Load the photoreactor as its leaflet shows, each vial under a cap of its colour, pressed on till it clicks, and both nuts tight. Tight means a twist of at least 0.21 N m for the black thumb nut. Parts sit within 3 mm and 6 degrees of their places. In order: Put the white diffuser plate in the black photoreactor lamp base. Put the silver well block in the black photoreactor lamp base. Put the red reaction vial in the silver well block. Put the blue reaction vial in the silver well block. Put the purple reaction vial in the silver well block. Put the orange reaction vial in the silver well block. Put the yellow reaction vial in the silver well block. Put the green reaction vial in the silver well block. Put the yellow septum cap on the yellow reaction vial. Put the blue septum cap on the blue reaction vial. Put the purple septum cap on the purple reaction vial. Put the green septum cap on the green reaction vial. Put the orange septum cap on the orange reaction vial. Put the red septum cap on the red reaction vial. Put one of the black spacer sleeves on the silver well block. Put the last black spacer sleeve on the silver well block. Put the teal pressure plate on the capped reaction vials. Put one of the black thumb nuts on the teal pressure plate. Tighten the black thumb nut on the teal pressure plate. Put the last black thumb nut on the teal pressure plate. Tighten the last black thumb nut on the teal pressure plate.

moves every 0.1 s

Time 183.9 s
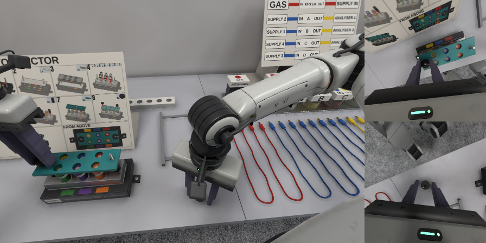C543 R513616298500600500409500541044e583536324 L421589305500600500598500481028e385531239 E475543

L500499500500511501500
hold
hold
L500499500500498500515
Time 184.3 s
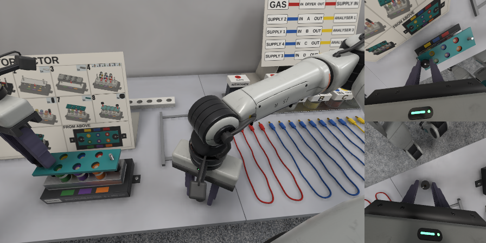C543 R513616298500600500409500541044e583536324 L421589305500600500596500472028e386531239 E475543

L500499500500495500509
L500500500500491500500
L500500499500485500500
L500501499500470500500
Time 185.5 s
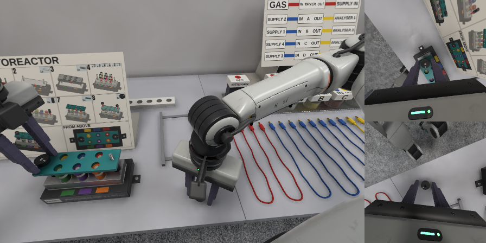C543 R513616298500600500409500541044e583536324 L421589305500600500517500599037e386527239 E475543

L500499500501447500500
L500500500500447500500
L500500500500447500500
L500500500500447500500
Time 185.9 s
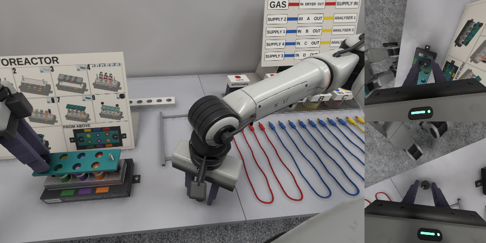C543 R513616298500600500409500541044e583536324 L421589305500600500441500581037e386526239 E475543

L500500500500447500500
L500500500500446500500e501493499
L500500500500446500500
L500500500500447500500
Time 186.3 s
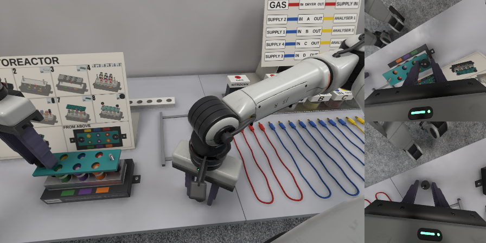C543 R513616298500600500409500541044e583536324 L421589305500600499401500513037e387524239 E475543

L500500500500447500500
L500500500500447501500
L500500500500447501500e502492499
L501500500501447500500
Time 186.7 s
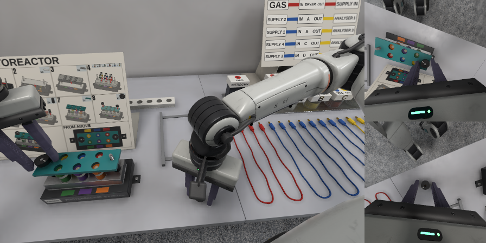C543 R513616298500600500409500541044e583536324 L421589305500600499422499438037e387522238 E475543

L500500500501447500500
L500500500500446500500
L500500500500446500500e503492500
L500500500500447500500
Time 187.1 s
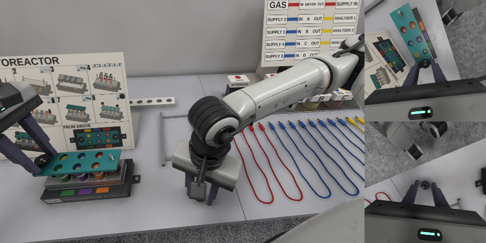C543 R513616298500600500409500541044e583536324 L421589305500600500491500400037e388519238 E475543

L500499500500447500500
L500500500500447500500
L500500500500450500500
L500500500500469500500
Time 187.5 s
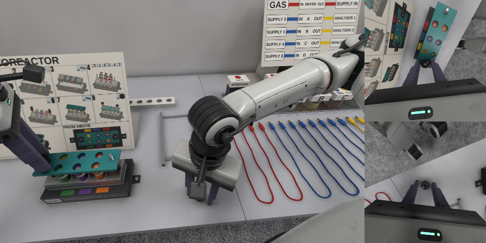C543 R513616298500600500409500541044e583536324 L421589305500600500564500423037e389516237 E475543

L500500500500489500500
hold
hold
L500500500500503500478
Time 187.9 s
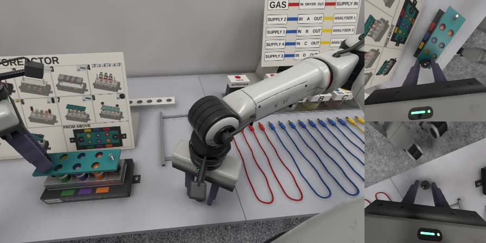C543 R513616298500600500409500541044e583536324 L421589305500600500571500430037e389516238 E475543

L500500500500505500500
L500500500500508500500
L500500500500515500500e500499499
L500500500500530500500
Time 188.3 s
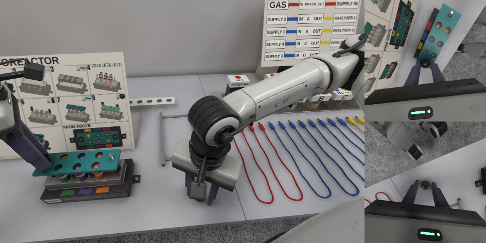C543 R513616298500600500409500541044e583536324 L421589305500600500561500421028e389516237 E475543

L500500500500545500500
L500500500500552500500
L500500500500554500500
L500500500499554500500
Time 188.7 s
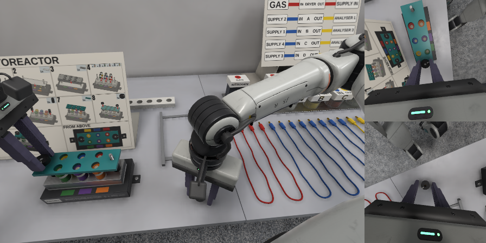C543 R513616298500600500409500541044e583536324 L421589305500600500492500400027e388519238 E475543

L500500500499553500500
L500500500500553500500e499503500
L500500500500554500500
L500500500500554500500
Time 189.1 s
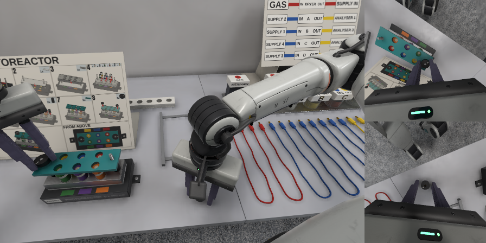C543 R513616298500600500409500541044e583536324 L421589305500600500422500437027e387521238 E475543

L500500500500553500500
L500500500500553500500
L500500500500554500500
L500500501500554500500e500502501
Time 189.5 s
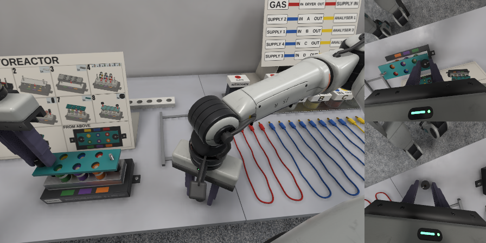C543 R513616298500600500409500541044e583536324 L421589305500600500401500513027e386524238 E475543

L500500501500553500500
L500500500500553500500
L500500500500554500500
L501500500500554500500
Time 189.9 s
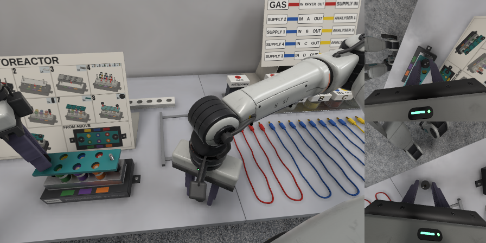C543 R513616298500600500409500541044e583536324 L421589305499600500441500581027e386526239 E475543

L501499500500553500500
L501499500500553500500
L501499500500554500500e500501500
R500500500 L501499500500554500500
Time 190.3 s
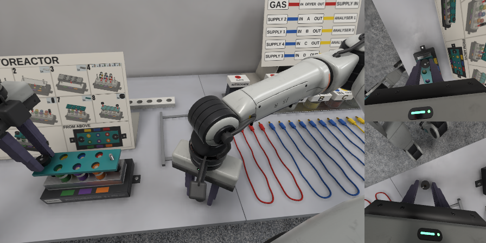C543 R513616298500600500409500541044e583536324 L421589305499600500517500599027e386528239 E475543

L501499500499553500500
L501499500499553500500
L501499500500554500500
L501499500500554500500
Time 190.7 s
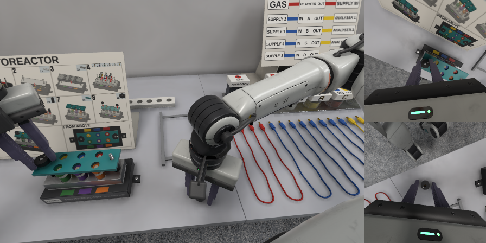C543 R513616298500600500409500541044e583536324 L421589305500600500583500556027e386530239 E475543

L501499499500554500500e500500500
L500499499500555500500
R500500500 L500499499500552500500
L500499500500533500500
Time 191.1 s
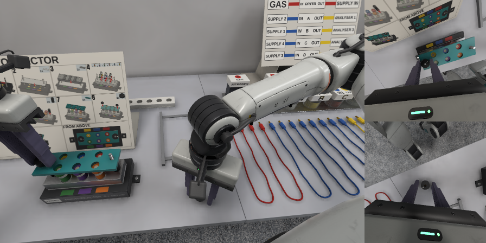C543 R513616298500600500409500541044e583536324 L421589305500600500598500482030e385531239 E475543

L500500501500513500500
L500500500
hold
L500500500500500500515
L500500500500498500509
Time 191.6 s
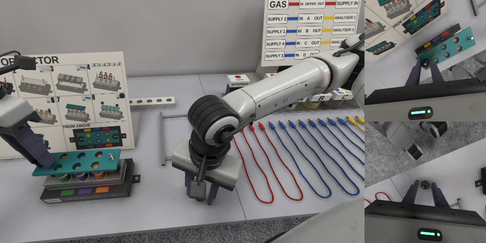C543 R513616298500600500409500541044e583536324 L421589305500600500596500472028e385531239 E475543

L500500500500496500500
L500500500500492500500
L500501500500486500500
L500501500500472500500
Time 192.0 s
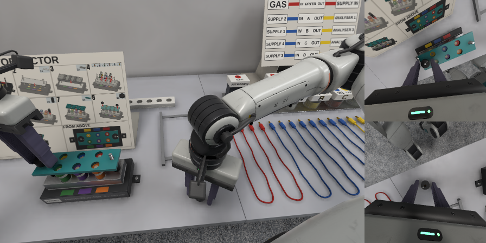C543 R513616298500600500409500541044e583536324 L421589305500600500599500484037e386531239 E475543

L500500500500459500500
L500500500500454500500e501494500
L500500500500453500500
L500499500500452500500
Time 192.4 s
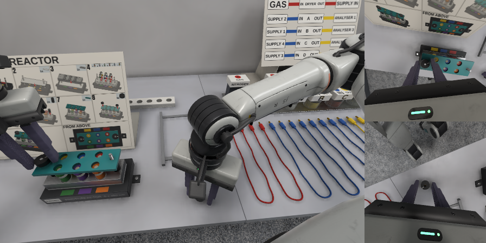C543 R513616298500600500409500541044e583536324 L421589305500600500588500548037e386529239 E475543

L500500499500452500500
L500500500500453500500
L500500500500456500500
L500500500500472500500
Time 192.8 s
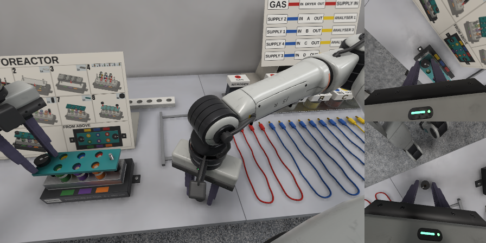C543 R513616298500600500409500541044e583536324 L421589305499600500536500593037e386529239 E475543

hold
hold
hold
L500500500500502500478
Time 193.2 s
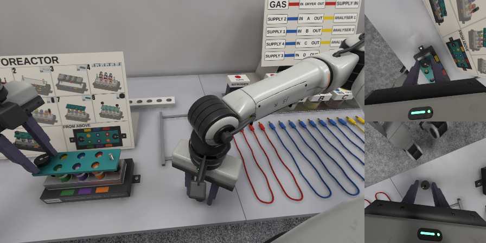C543 R513616298500600500409500541044e583536324 L421589305499600500528500596037e386529239 E475543

L500500500500505500500
L500500500500509500500
L500500500500513500500
L500500500500524500500e500499500
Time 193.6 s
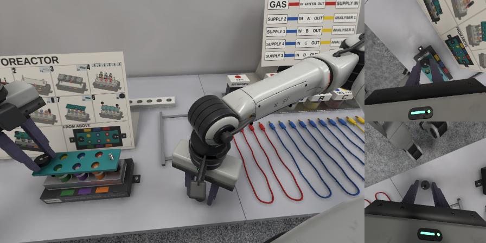C543 R513616298500600500409500541044e583536324 L421589305499600500540500592028e386529239 E475543

L500500500500534500500
L500500500500538500500
L500500500500539500500
L501500500500541500500
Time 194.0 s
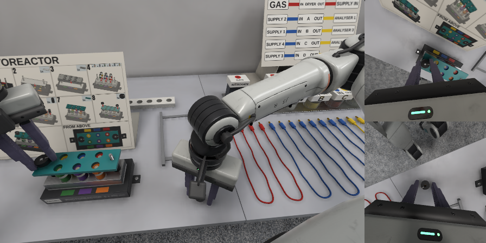C543 R513616298500600500409500541044e583536324 L421589305500600500580500560029e386530239 E475543

L500500500500538500500
L500500500500524500500
hold
L500500500500502500500
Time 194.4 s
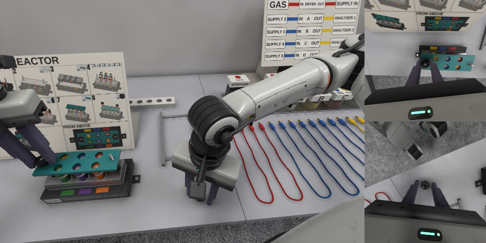C543 R513616298500600500409500541044e583536324 L421589305500600500596500527028e385531239 E475543

hold
hold
R500500500499500500460 L500500500500500500532
R500500500499500500460
R500500500500500500460
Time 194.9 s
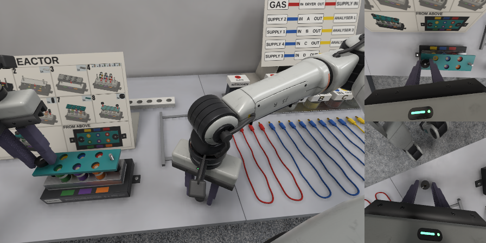C543 R513616298500600499409500541044e583536324 L421589305500600500596500527028e385531239 E475543

hold
hold
R500500500500500500471
hold
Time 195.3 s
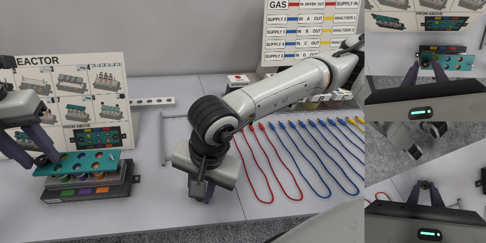C543 R513616298500600500409500541029e583536324 L421589305500600500596500527055e385531239 E475543

hold
hold
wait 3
R494484502500498500500 L500489500
R486467504500495500500 L496477499
